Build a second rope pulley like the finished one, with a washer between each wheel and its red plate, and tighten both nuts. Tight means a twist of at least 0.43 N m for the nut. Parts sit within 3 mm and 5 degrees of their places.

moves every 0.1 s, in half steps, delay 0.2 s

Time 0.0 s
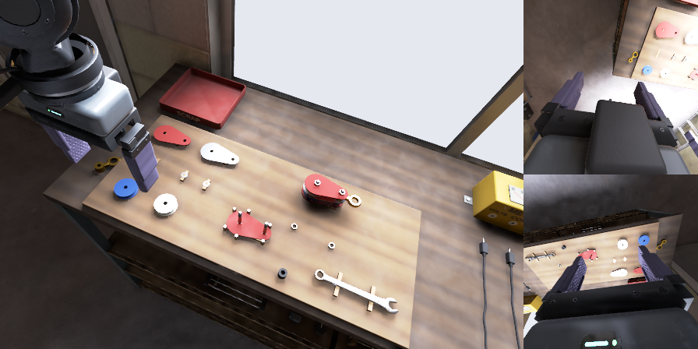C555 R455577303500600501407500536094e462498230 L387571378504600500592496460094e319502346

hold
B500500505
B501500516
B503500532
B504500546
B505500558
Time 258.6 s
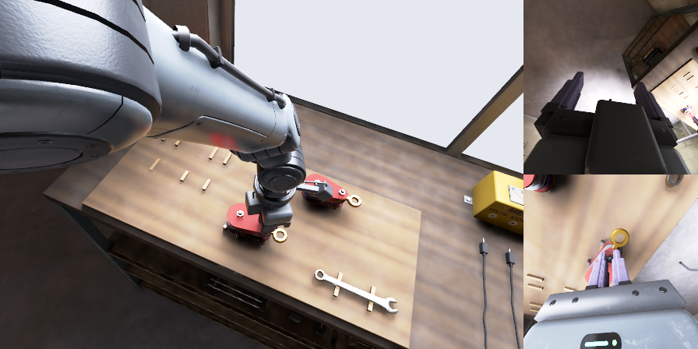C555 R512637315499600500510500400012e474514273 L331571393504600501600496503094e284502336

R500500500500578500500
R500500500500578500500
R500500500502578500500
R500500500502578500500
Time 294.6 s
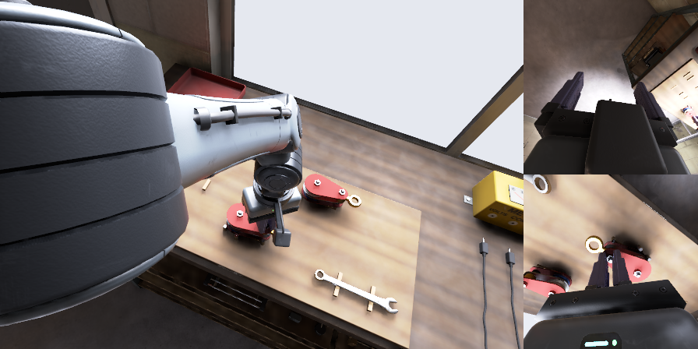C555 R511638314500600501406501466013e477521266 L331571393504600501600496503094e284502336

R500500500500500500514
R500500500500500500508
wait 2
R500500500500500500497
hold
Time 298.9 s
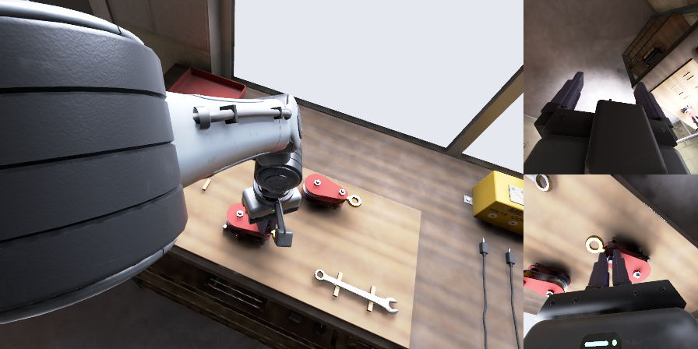C555 R511638314500600501407501464012e477521266 L331571393504600501600496503094e284502336

R500500500500520500500
R500500500500522500500
R500500500500522500500
R500500500500524500500
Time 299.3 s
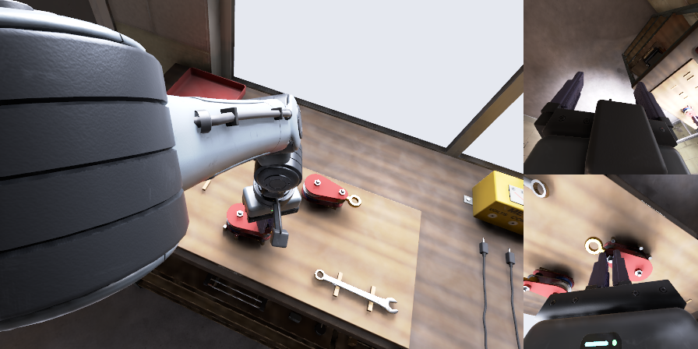C555 R511638314500600501403501475012e477521265 L331571393504600501600496503094e284502336

R500500500500524500500
R500500500500524500500
R500500500500524500500
R500500500502522500500
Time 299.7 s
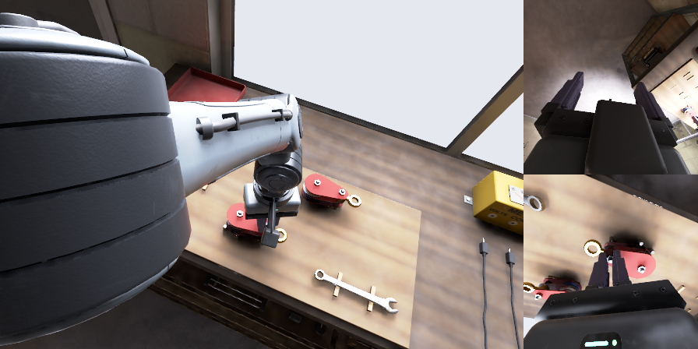C555 R510638314501600501400501491012e477522265 L331571393504600501600496503094e284502336

R500500500500500500500
hold
hold
hold
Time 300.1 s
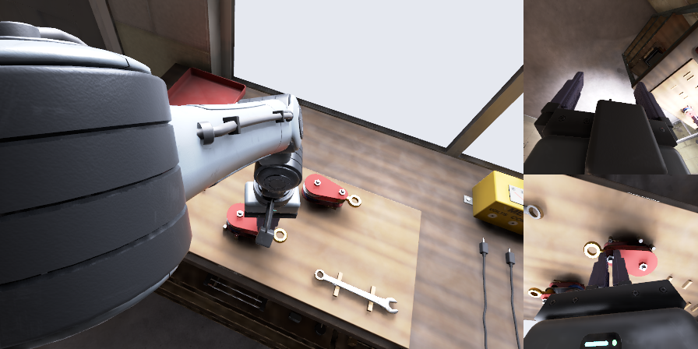C555 R510638314500600501400500495012e477523265 L331571393504600501600496503094e284502336

hold
R500500500500500500514
R500500500500500500509
hold
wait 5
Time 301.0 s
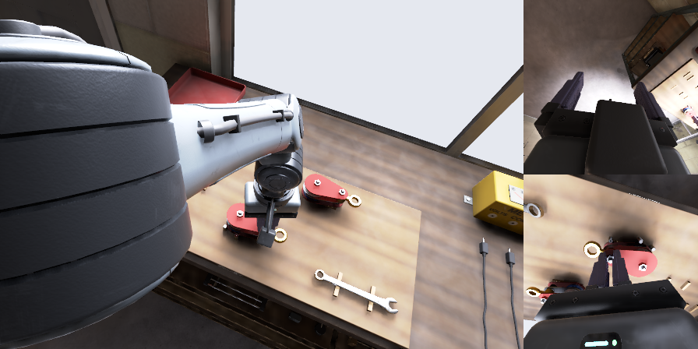C555 R510638314500600501400500494021e477523265 L331571393504600501600496503094e284502336

hold
R500500500500486500500
R500500500500446500500
R500500500498410500500
R500500500498396500500
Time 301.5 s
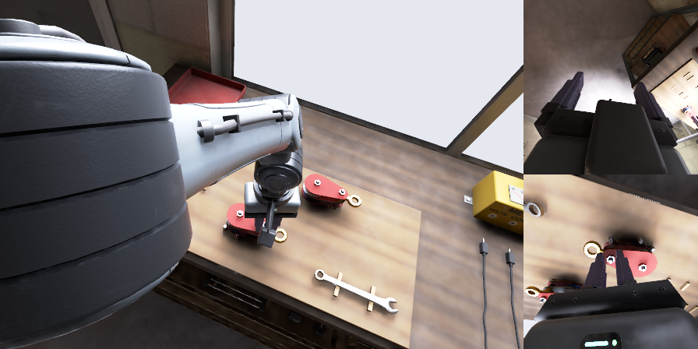C555 R511638314500600501401500485021e477522265 L331571393504600501600496503094e284502336

R500500500498394500500
R500500500500408500500
R500500500500448500500
hold
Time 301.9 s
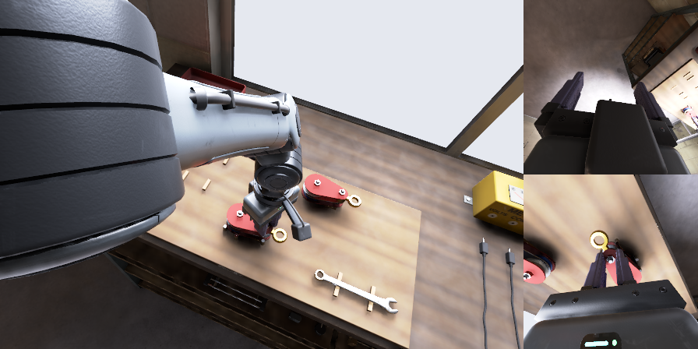C555 R511638314500600500439500420021e476518269 L331571393503600501600496503094e284502336

R500500500500498500500
hold
hold
R500500500500500500479
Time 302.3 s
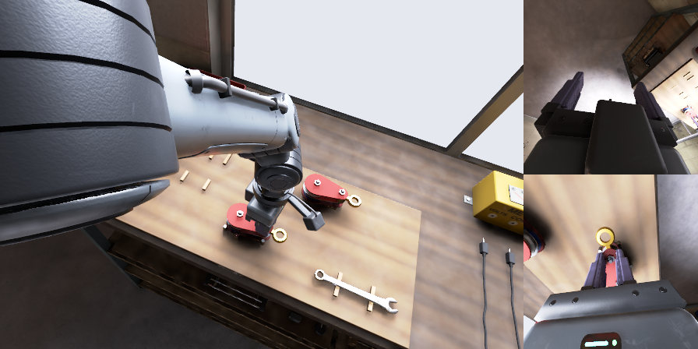C555 R511638314500600500452500412021e476517270 L331571393504600501600496503094e284502336

hold
hold
hold
hold
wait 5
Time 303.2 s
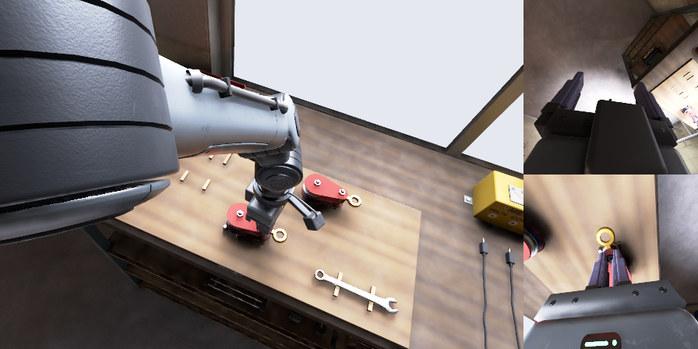C555 R511638314500600500452500412012e476517270 L331571393504600501600496503094e284502336

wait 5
R500500498500502500500
R500500498500512500500
R500500498500520500500
R500500500500524500500
R500500500500524500500
R500500500500524500500
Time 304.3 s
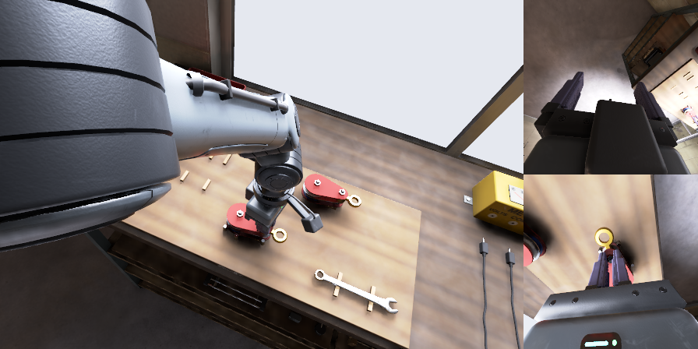C555 R511638314500600500443500418012e476518269 L331571393504600501600496503094e284502336

R500500500500494500500
hold
hold
hold
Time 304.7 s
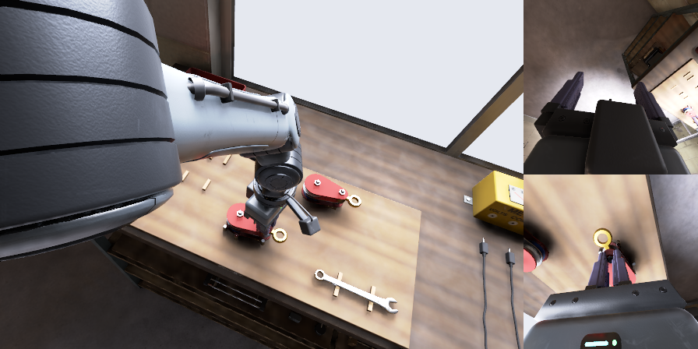C555 R512638314500600500442500418012e476518269 L331571393504600501600496503094e284502336

hold
R500500500500502500514
R500500500500502500509
hold
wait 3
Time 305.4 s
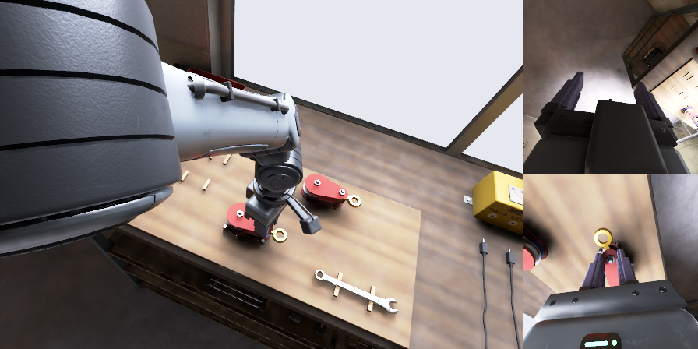C555 R511638314500600500442500419026e476518269 L331571393504600501600496503094e284502336

hold
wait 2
R500488500
R500476500
R502466499
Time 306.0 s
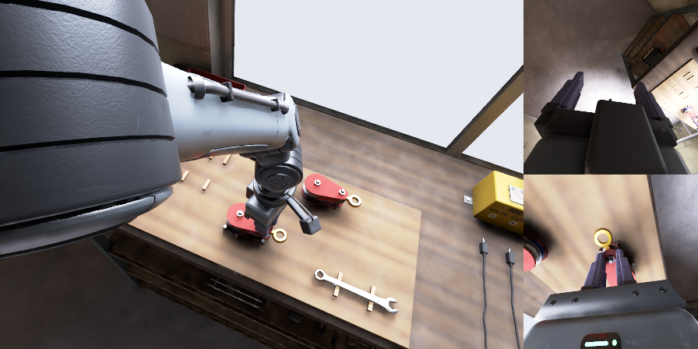C555 R511638314500600500442500419021e476517269 L331571393504600501600496503094e284502336

R507466496
R522472487
R537482476
R547494471500496500500
